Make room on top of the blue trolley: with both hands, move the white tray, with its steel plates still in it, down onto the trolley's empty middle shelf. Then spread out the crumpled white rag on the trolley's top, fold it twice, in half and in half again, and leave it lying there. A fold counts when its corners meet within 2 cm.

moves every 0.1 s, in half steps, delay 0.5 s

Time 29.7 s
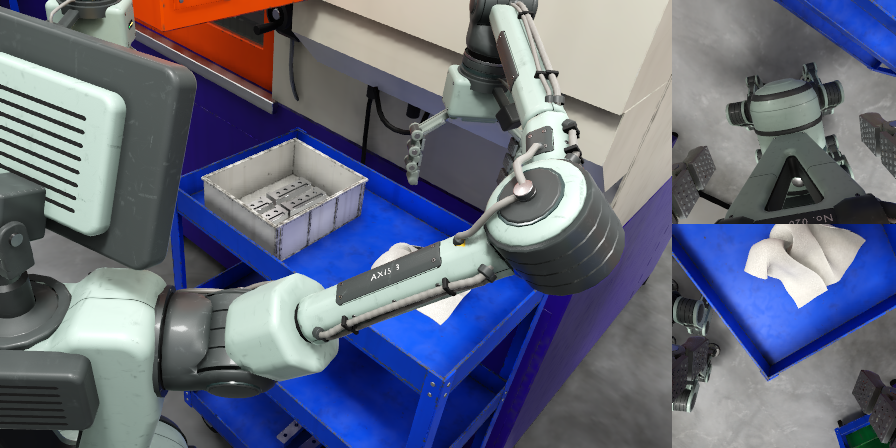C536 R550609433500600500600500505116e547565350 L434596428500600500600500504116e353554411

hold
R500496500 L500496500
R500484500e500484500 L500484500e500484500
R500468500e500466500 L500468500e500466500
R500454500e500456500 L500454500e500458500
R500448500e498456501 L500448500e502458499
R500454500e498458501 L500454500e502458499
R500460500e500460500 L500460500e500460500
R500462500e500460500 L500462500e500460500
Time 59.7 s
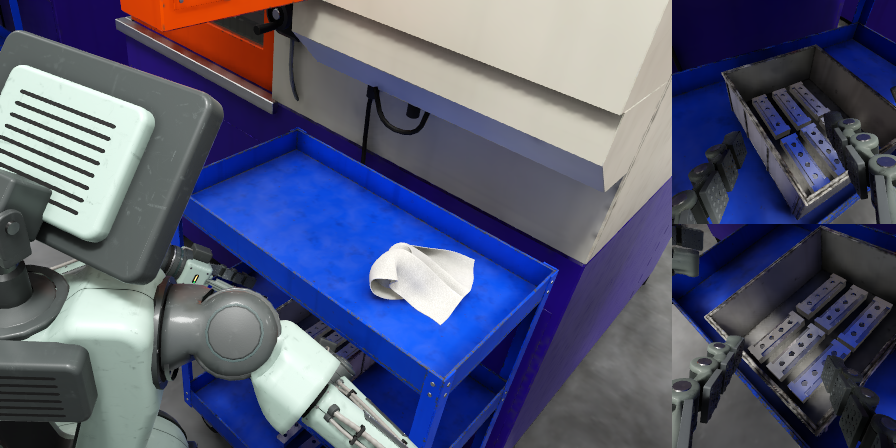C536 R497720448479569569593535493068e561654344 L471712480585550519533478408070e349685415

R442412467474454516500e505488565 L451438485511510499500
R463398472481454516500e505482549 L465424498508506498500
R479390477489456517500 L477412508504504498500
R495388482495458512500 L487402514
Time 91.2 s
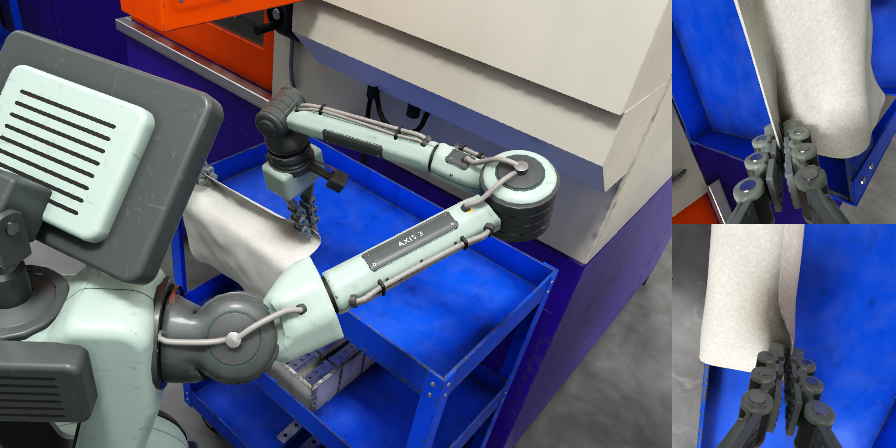C536 R502654463521595523564469570003e559592401 L453657499544576547449565444001e347631444

R557526563508500494500e500518509 L556524564508498494500
R557522563508500494500 L555522562508500494500
R556520559508500494500 L553522558508500494500
R551520555508500494500 L551520555508500494500
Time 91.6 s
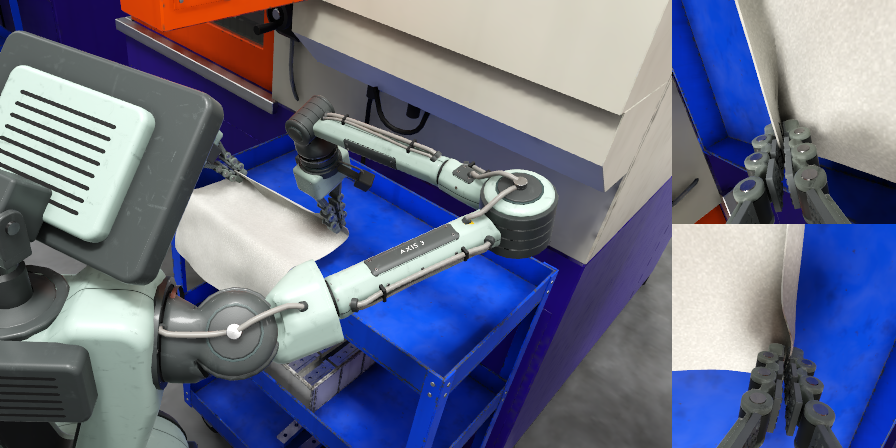C536 R514661477525593527563464569003e561599402 L465662512547573550451569446001e360634447

R544516549506500495500 L544514549509498495500
R537514541504500495500 L536510542507498496500
R532510535 L533508537
R527508531504498498500 L527506531504500498500
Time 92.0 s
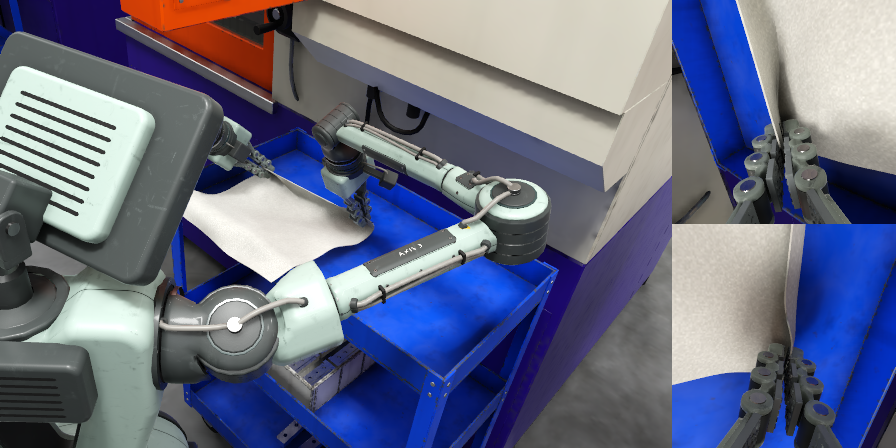C536 R527666491529591531561458567003e561603404 L478667526550568553454573449001e376636448

R516504519 L516502519
R505502506502500499500
hold
L498500501
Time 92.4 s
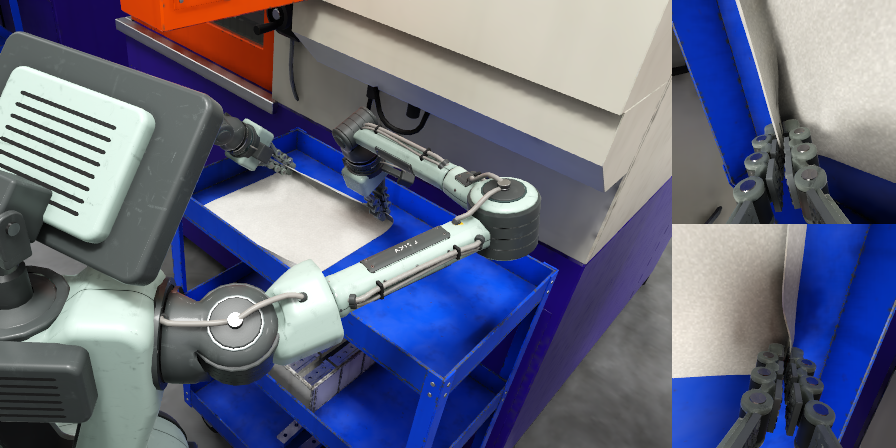C536 R537670502532588534560453565003e559604408 L487671537552564556457577453001e391637447

hold
hold
hold
R500500500500500500518 L500500500500500500526
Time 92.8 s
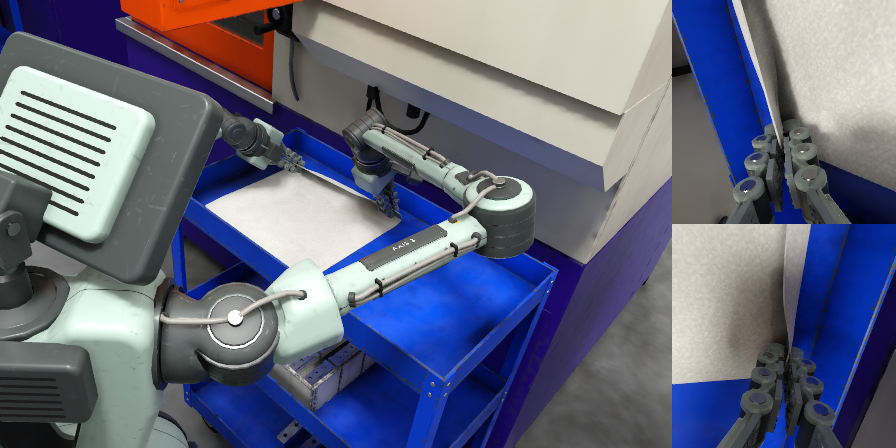C536 R541672506533588536559452565003e559605409 L492672541552563557457578454001e400635445

hold
hold
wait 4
R500500500
R501498502 L501500502
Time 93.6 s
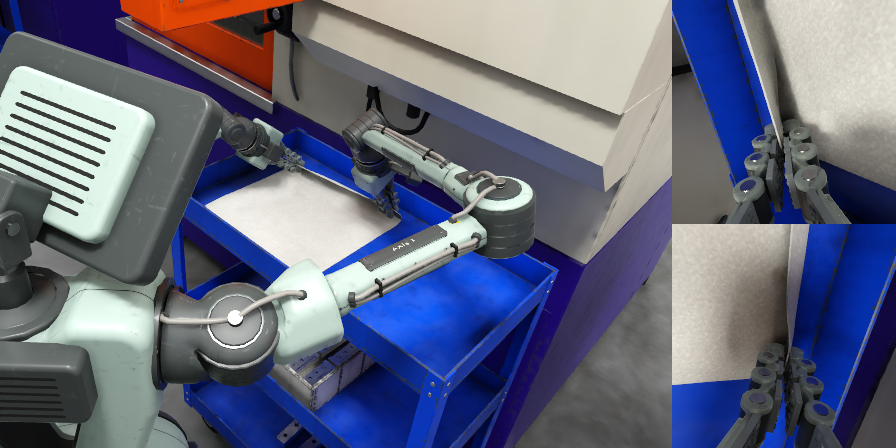C536 R541672506533587536559452565004e559605409 L491672541552563557457578454004e400635445

R502496504 L502496504
R505496504 L505492506
R505496506 L507490505
R503490505e496488502 L506482503
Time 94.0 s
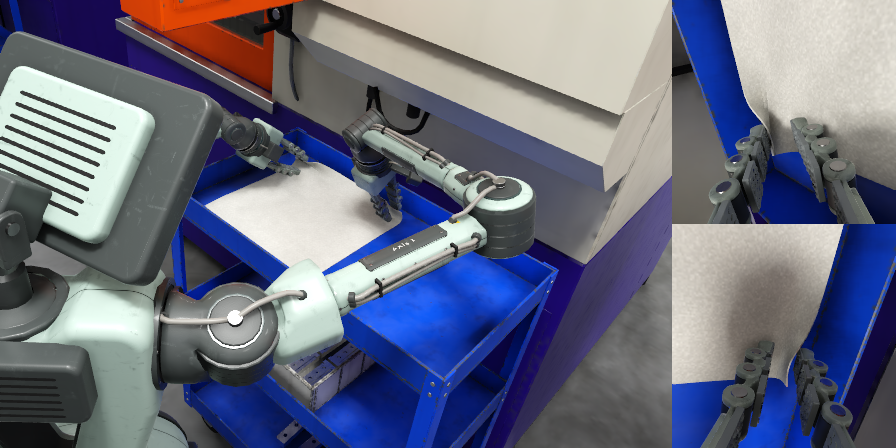C536 R541672506533587536559452565021e559605409 L491672541552563557457578454027e400635445

R501478502 L502470504
R499468498 L501458502
R498466496 L502454499
R494468501499496498520 L495460494496496497526
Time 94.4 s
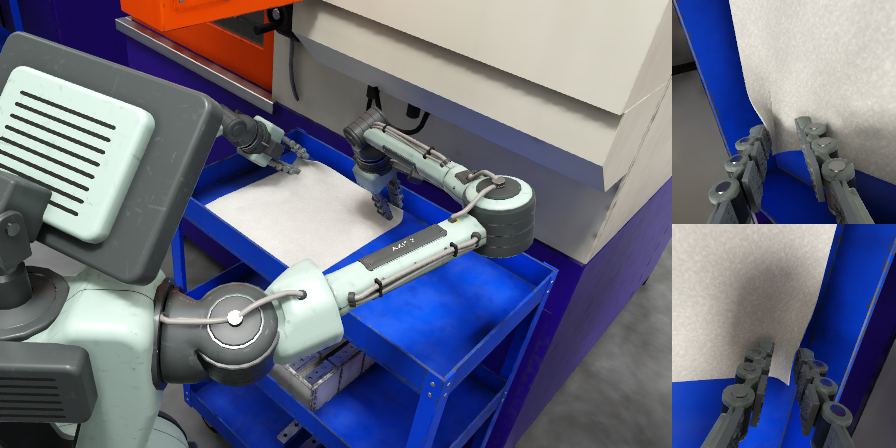C536 R542671507533587536559452565021e559605409 L492671542552563557457578454027e401634445

R485472506495488494500 L484468486490488494500e465482511
R472480515489474488500 L470478473483478489500e443492516
R459488526486462482500 L457490457476468483500
R452494529484456479500 L447498451471462479500
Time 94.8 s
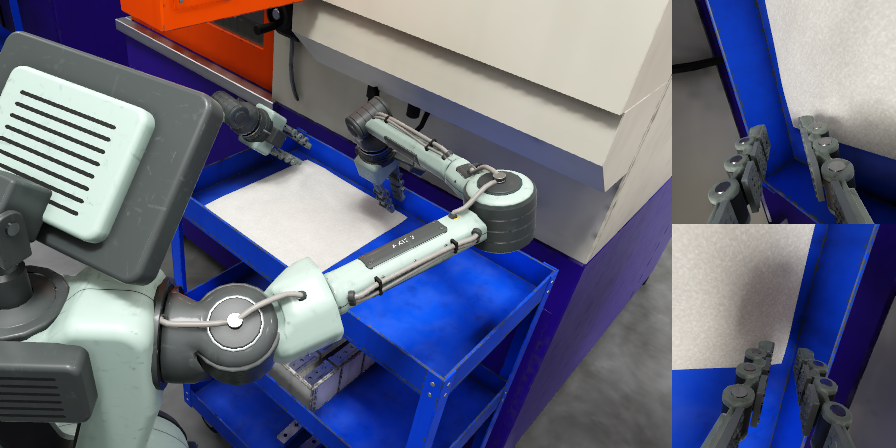C536 R542666507533587536559452565021e558602409 L493664543552563557457578454028e403631445

R450494530484454477500 L446500449468460478500
R449496531482454478500e462478540 L448500448467460479500
R446498535483454480500e457478543 L451502449467460479500
R444500540484454479514e453484545 L453506452467460479500
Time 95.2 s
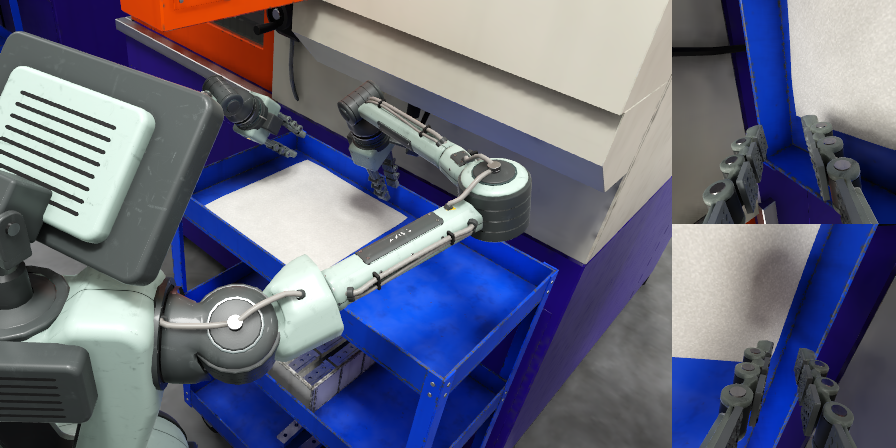C536 R537660509533587536545452575026e556600411 L488657538549565558469575442038e396628447

R441502542484454479500 L455510458467460479500
R436504549483454480500 L457510461467460479500
R431506554483454480500 L463512463467460481500
R428508556484452479500 L465516467467460481500
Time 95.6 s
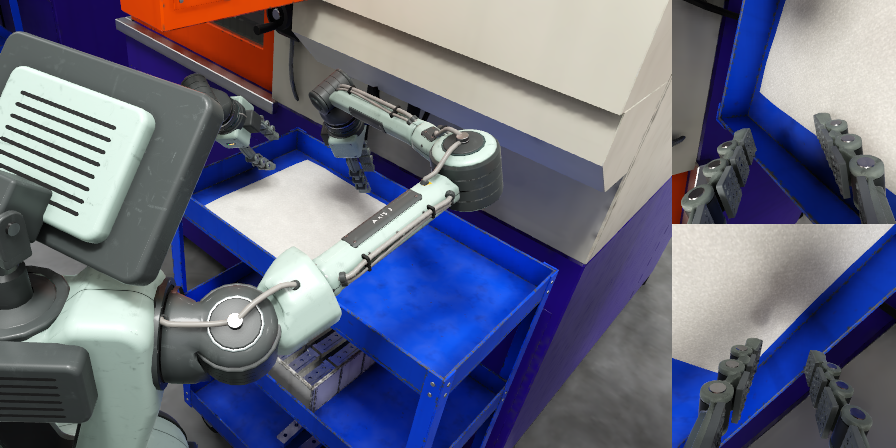C536 R526659516535586536508459591041e548596420 L476657526543571556502561421054e380631449

R427510558484452479500 L465516468467458479500
R427510558484452477500e416508551 L465516468467458479500
R425510559484454479500e414510543 L467516467468460478500
R443506546489464483500 L475512474476470483500
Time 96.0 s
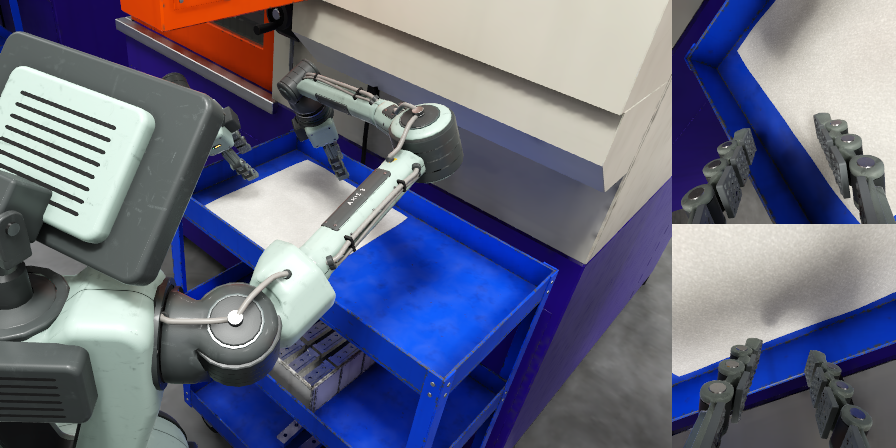C536 R512660527536586537469474591042e536593431 L466658517538577551537538415054e371635448

R474504520 L490506489487486493500
R497500504502496499500 L499502498
hold
hold
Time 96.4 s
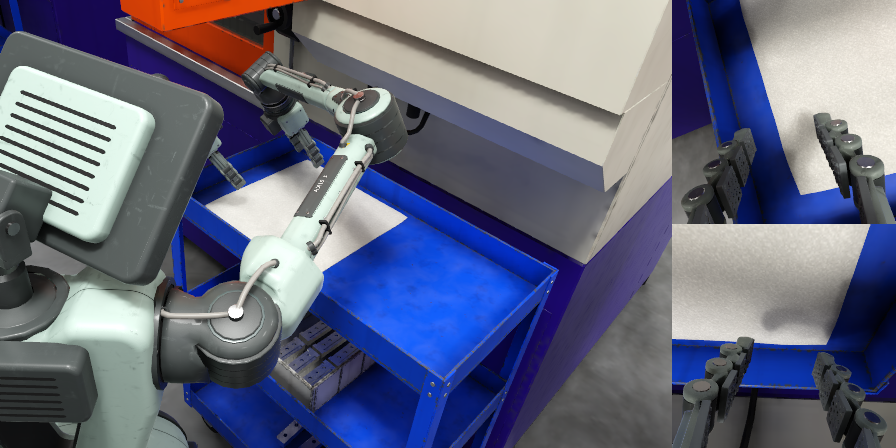C536 R495662539537585539435494576055e519595443 L459661509536582544567510426054e366640447

hold
hold
R503498501
L503500501
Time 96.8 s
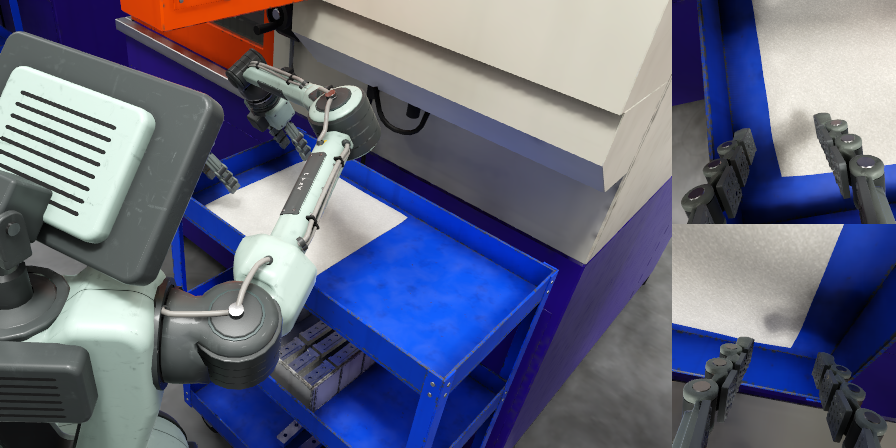C536 R490663544537584540426500567055e510597447 L456663507537584540574500433054e364643446

R503500501
hold
hold
R500522500 L498522501499500498500
R498544501499500498500 L495542503
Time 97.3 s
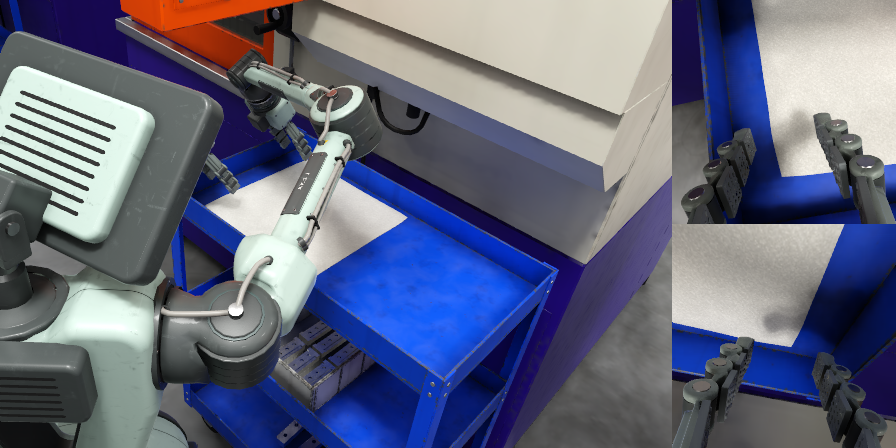C536 R490663544537584540426500567055e510597447 L456663507537584540574500433054e364643446

R498550501 L494548505
R498538501499500498500 L497540504499500498500e492516493
R499530498 L500532500e493510495
R500524500 L500524500
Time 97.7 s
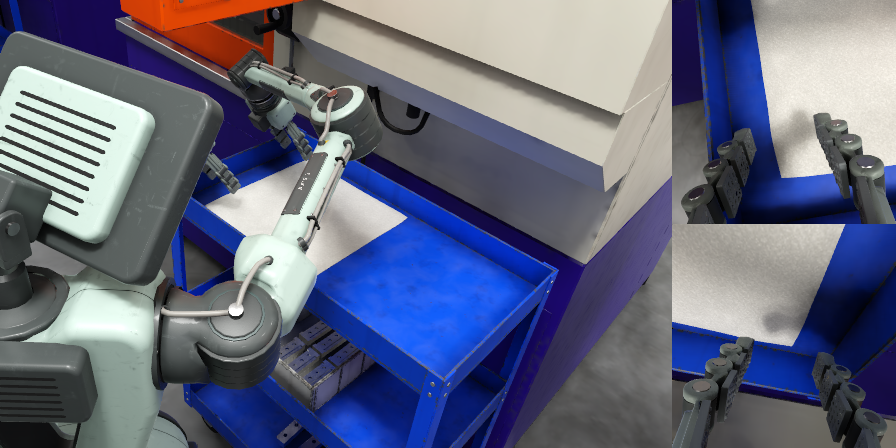C536 R490663544537584540426500567055e511597447 L457663507537584540574500433054e364643446

L497516499
R500514500
hold
hold
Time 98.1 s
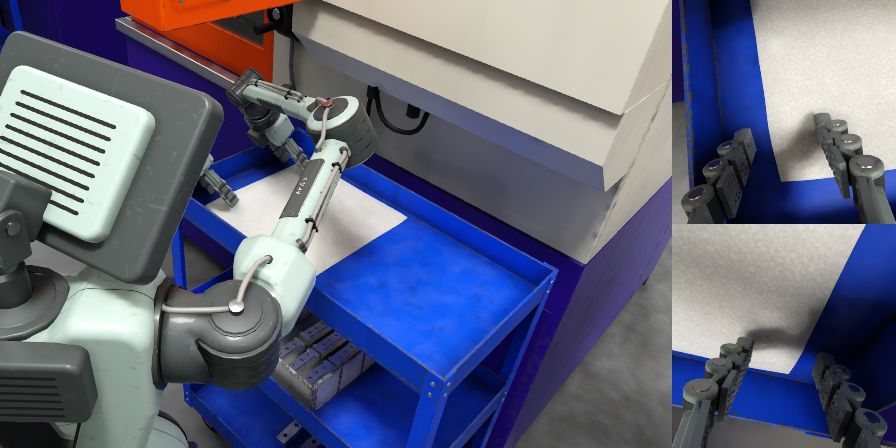C536 R490673544538584539426502567055e510601449 L456673508538584540574499433054e362648444

R500512500498500501491 L498514501497500504492
R500510500498500501483 L498512501497500504483
R502510499 L499512498
R505510497498500501476 L503512496498500501475
R507512496 L504514495
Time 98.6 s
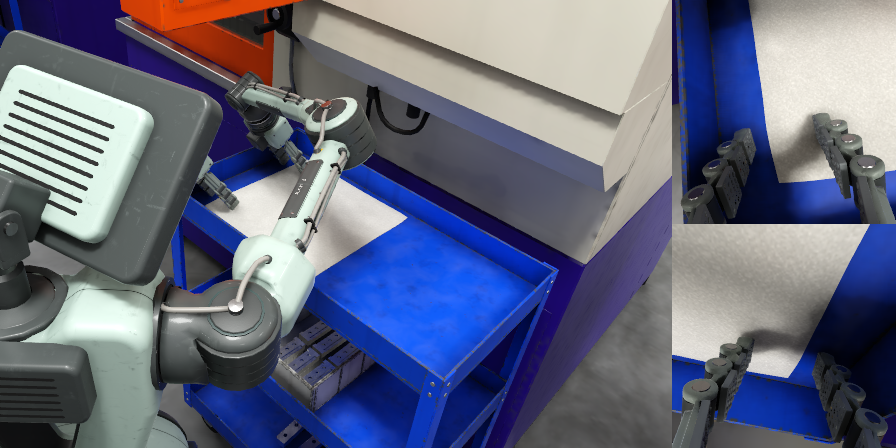C536 R490673544538583540426501567055e509602449 L456673508539583540574498433054e361649444

R505512497498500501490 L504514498499500503479
R506512495 L502514499
R506512495498500501490 L502514499497500504490
R507512496498500501490 L503514496
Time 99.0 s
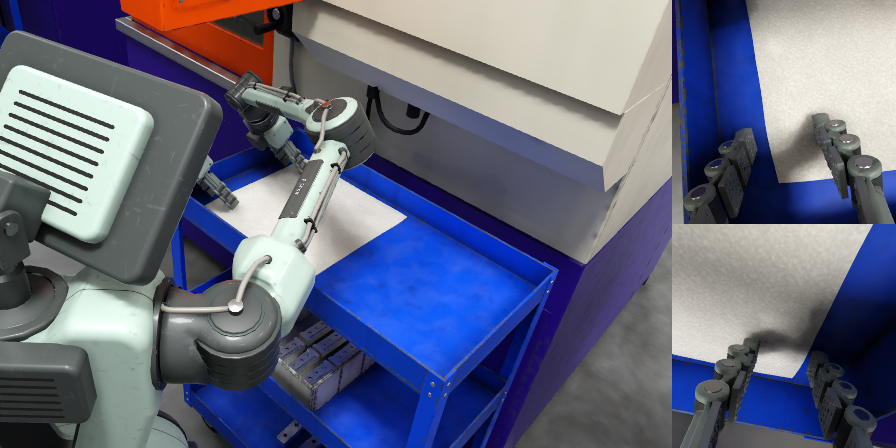C536 R490673544538583540426502568038e509602449 L456673507539583540574498433047e362649444

R507512496498500501491 L504516495499500503491
R507512496498500501492 L504514495499500503493
R510512497498500501493 L504514495497500504495
R512512496498500501493 L505514493496500502495
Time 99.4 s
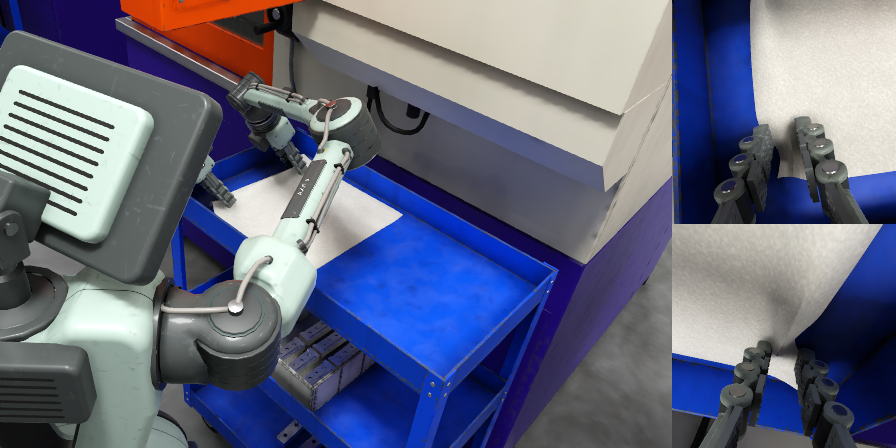C536 R491673542538583540426502567018e511602448 L457673506539583540574498432018e362649444

R512512494498500501493 L505512493
hold
hold
hold
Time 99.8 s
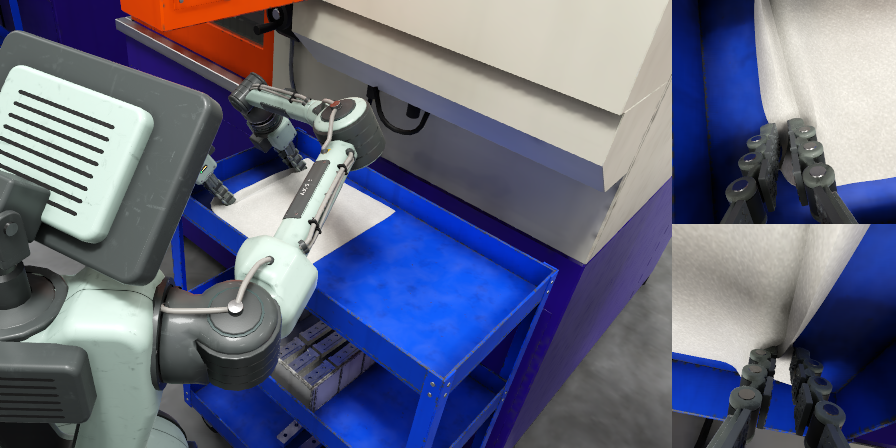C536 R492673542538584540426502567013e513601447 L458673506538583540574498433003e363649444

hold
R507500501499502498537
R507488501
R503478501e498484496
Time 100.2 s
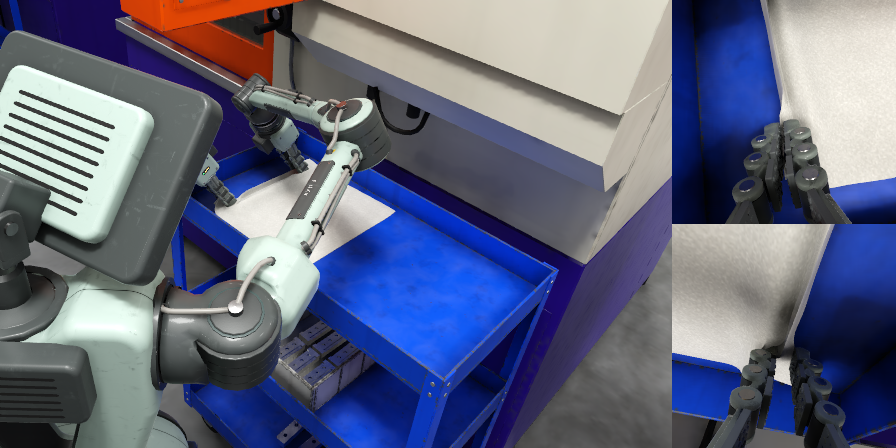C536 R493673541537584540426501567013e514601447 L459673505539583540574498433002e363649444

R503474501e498484496
R501468502e500484496
R501470502e500486496
R501482502e499492498
Re499496498
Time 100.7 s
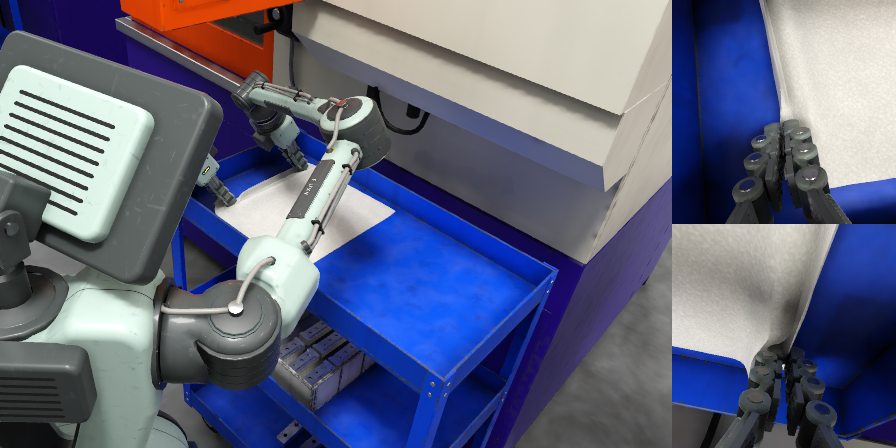C536 R493671541538584539426502567003e514600447 L459673505538583540574498433002e363649444

hold
R498502501
hold
hold
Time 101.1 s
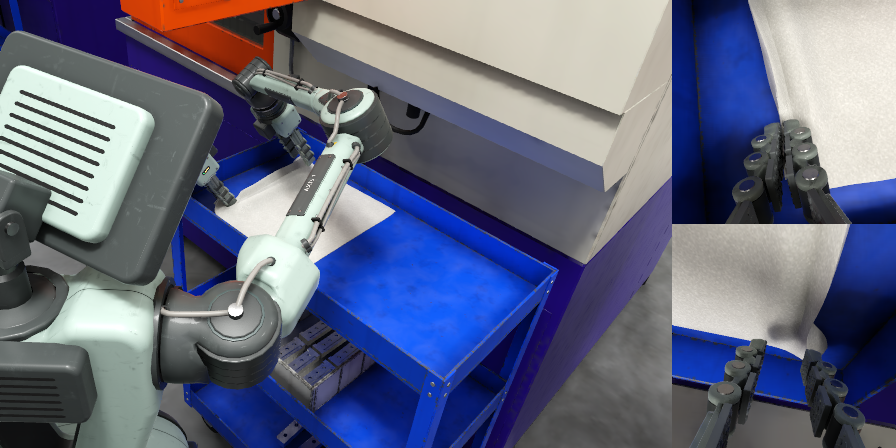C536 R494665541538584539426502567041e514597446 L459673505538583540574498433002e363649444

hold
R498504501
hold
hold
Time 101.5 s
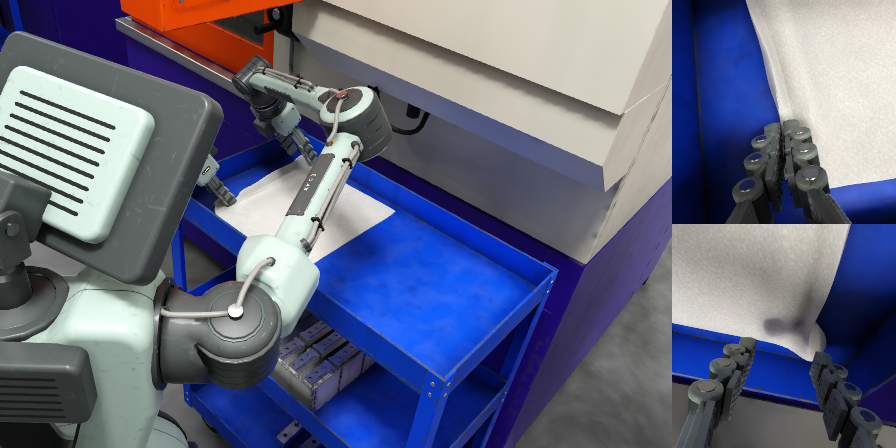C536 R493664541538584539426502567050e514596446 L459673505538583540574498433002e363649444

hold
R486510507501500502497
R475520513502500504500
R480530510
R494532505
R498530501501498502480
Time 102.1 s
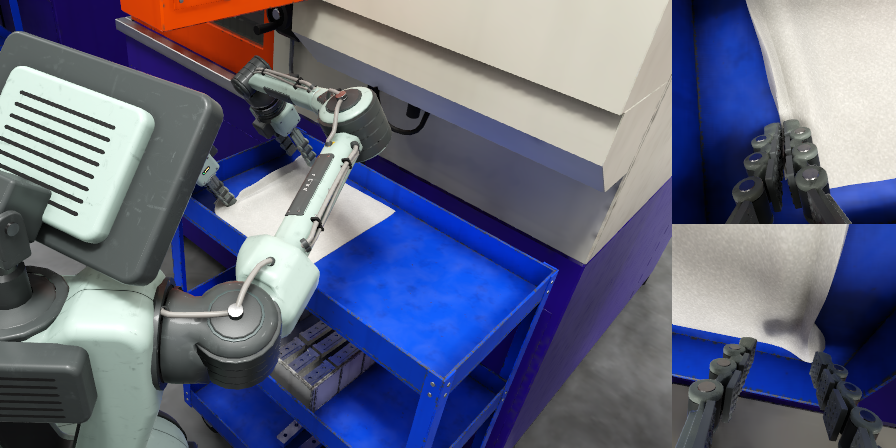C536 R493665541538584539426502567050e514596446 L459673505538583540574498433002e363649444

R498528501
R500518500500500500500
hold
R500504500500500500490
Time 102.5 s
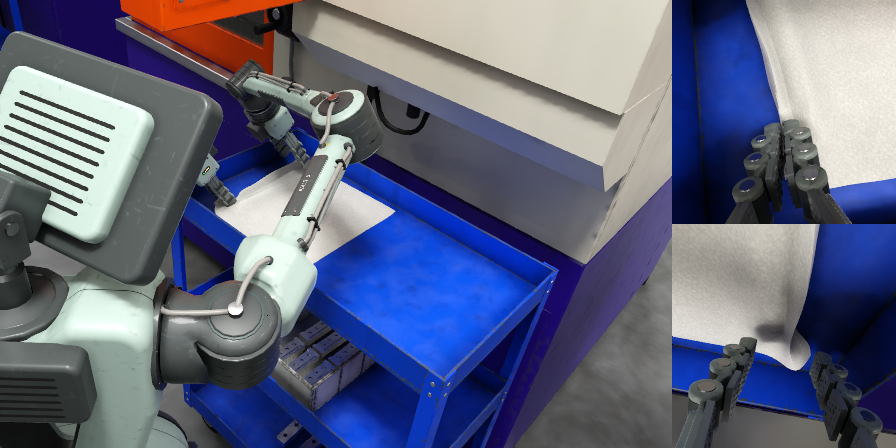C536 R490668542537584540426501568050e511599447 L459673505538583540574498433002e363649444

R501504502500500500490
R501504502500500500490
hold
R501502502498500501497
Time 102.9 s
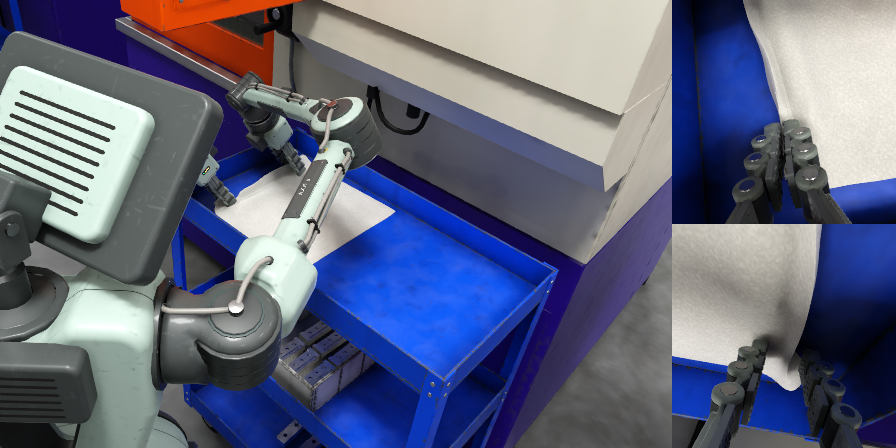C536 R489673543537584540426500567030e511601448 L459673505538583540574498433002e363649444

hold
R500502500500500500500
hold
hold
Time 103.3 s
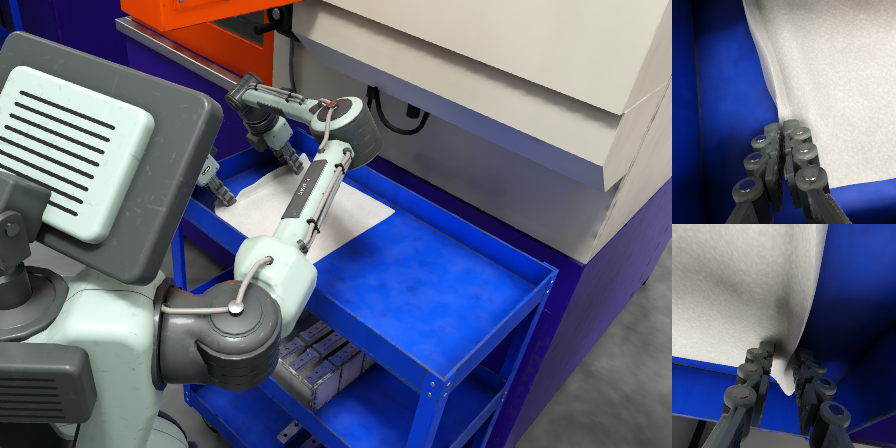C536 R489673543537584541426500567016e511601448 L459673505538583540574498433002e363649444

hold
hold
hold
hold
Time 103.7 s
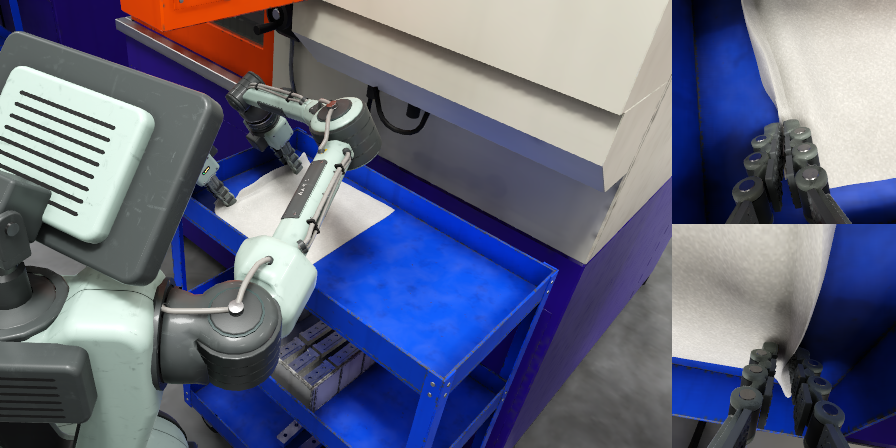C536 R489673543537584540426500567013e511602448 L459673505538583540574498433002e363649444

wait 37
R501502502500500500494
R501502502500500500494
R501502502500500500494
hold
hold
R498502501500500500495
hold
R500502500
hold
hold
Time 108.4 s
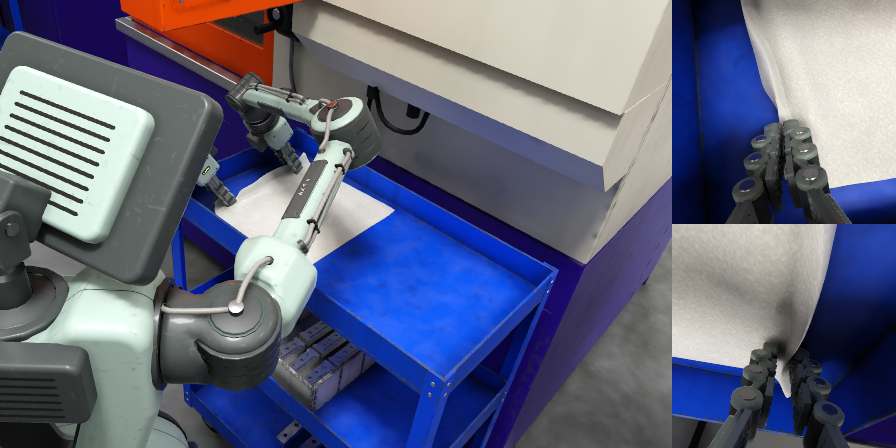C536 R490673543537584540426500567009e511602448 L459673505538583540574498433002e363649444

hold
hold
hold
hold
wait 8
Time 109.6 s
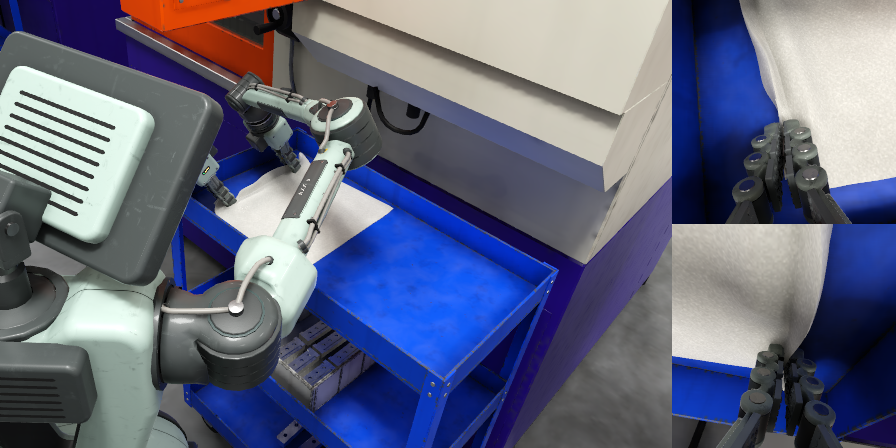C536 R489673542537584540426500567003e511601448 L459673505538583540574498433002e363649444

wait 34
R504486498 L503492496499500503500
R507470496 L507472492
R513460491 L512456489501500502500
R517460485e519472485 L518452486
R526458480e527468479 L526454480501500502500
R534456474e538470473 L534454474
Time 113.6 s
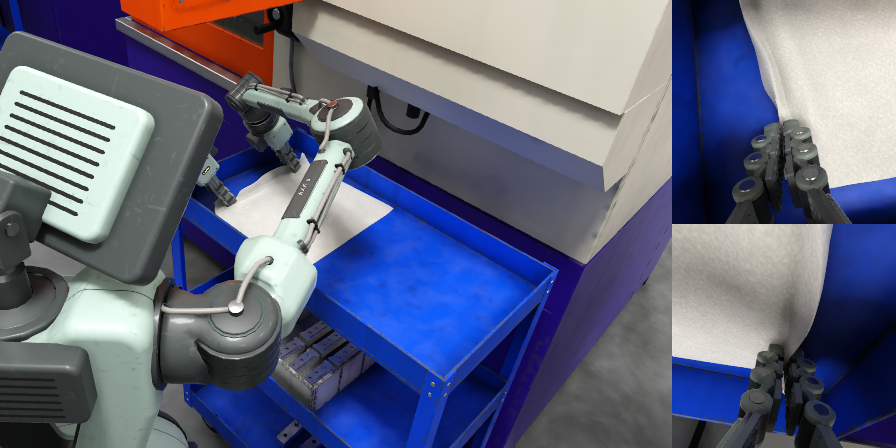C536 R489673542537584540426500567003e511602448 L459673505538583540574498433002e363649444

R542460467 L540458468
R544466463 L544464463
R548476462497500499500 L547476460499500498500
R550484458496500497500 L549484461498500496500
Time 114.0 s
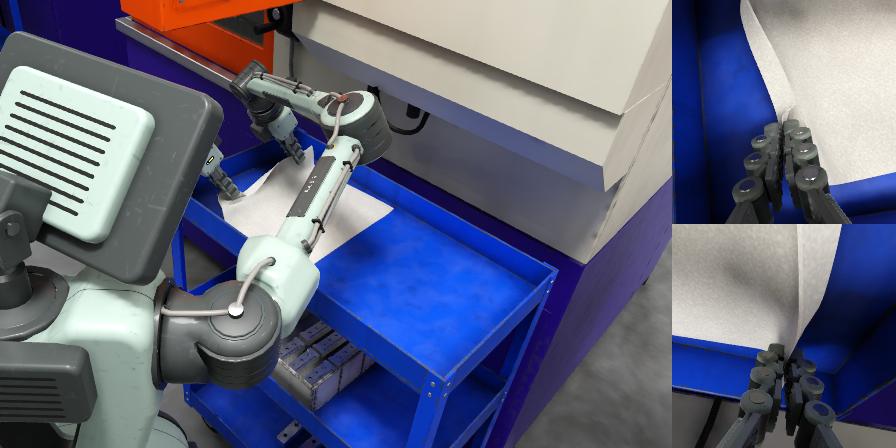C536 R492665541537584541426500567003e515597445 L462665502537584540574499433002e366645446

R552496457495500496500 L549496461495500496500
R551506460495502494500 L549506459495502494500
R549520461492502493500 L547520460494502492500
R546528463491500491500e533522481 L544528463494500492500
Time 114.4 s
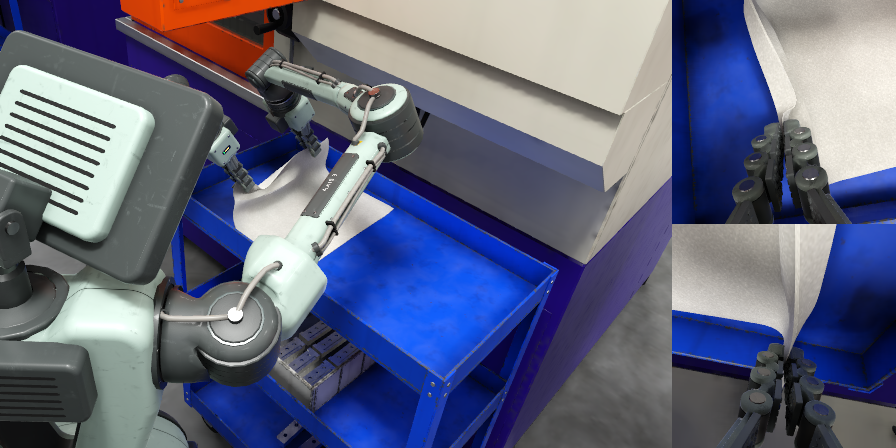C536 R501656533537584541426500567003e525591439 L470656495537584540574500433002e374640448

R540534468492500493500 L540534468495500494500
R534540474495500494500 L532538474495500494500
R524540481495500496500 L524538481495500496500e505520493
R518538486496502497500 L517538485496500497500
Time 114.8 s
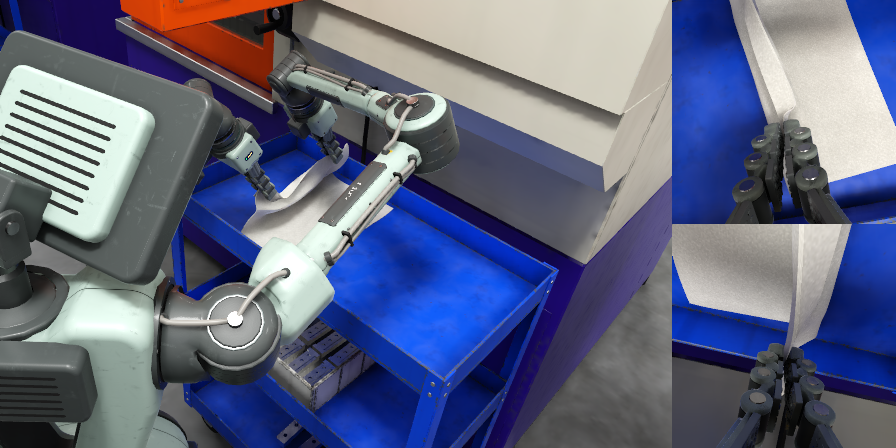C536 R512655524539584539426504567003e535590431 L481655486539584538574496433002e382640447

R512534489496502497500e509522500 L511534490498500496500
R508530494e512530498 L508532494
R504520498 L504518498
hold
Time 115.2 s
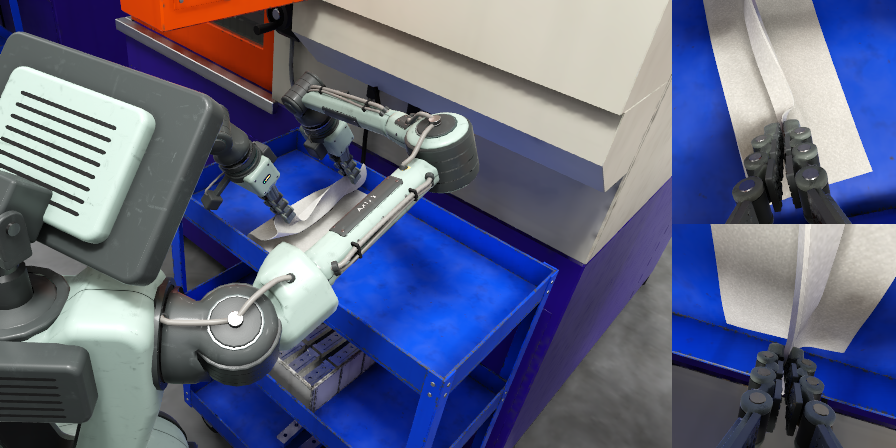C536 R521662517544583534426511567003e542595427 L490662479544583534574489433002e386645446

hold
L500502500498500501500
R500500500 L500502500
hold
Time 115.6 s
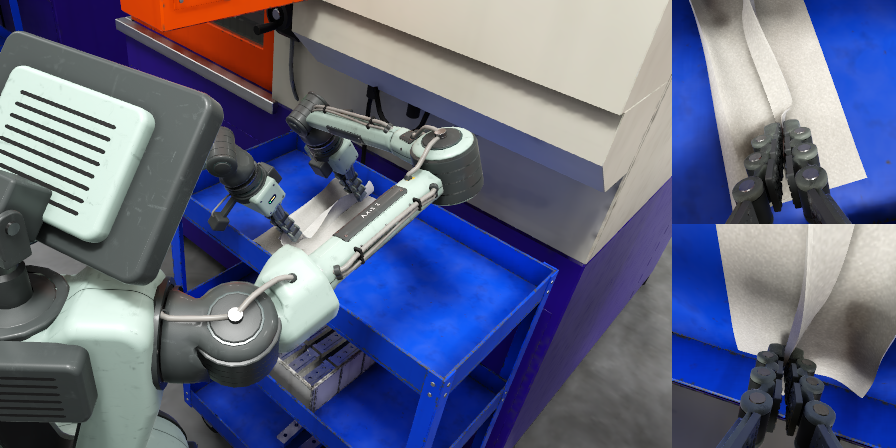C536 R524671514545583532427514567003e544600427 L493670477545583533573486433002e387650444

hold
hold
R499498498 L497500499
hold
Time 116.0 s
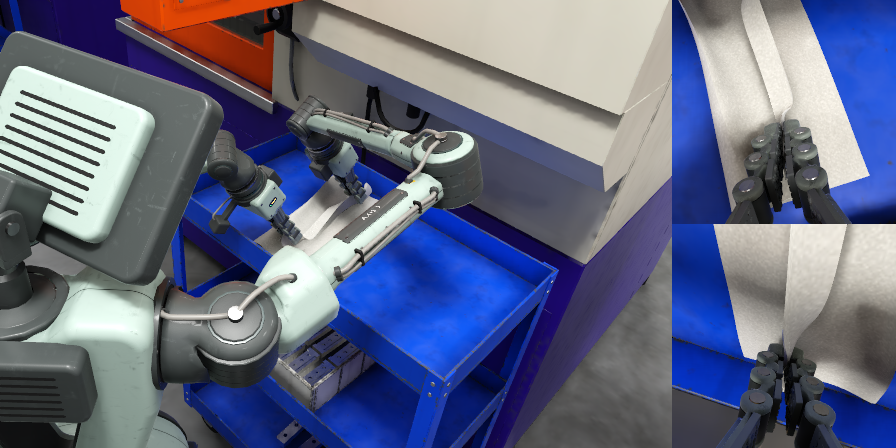C536 R524671514545583532427514567003e544600427 L493671477545583533573486433002e387650444

R500500500
hold
hold
hold
R496490505 L496486505
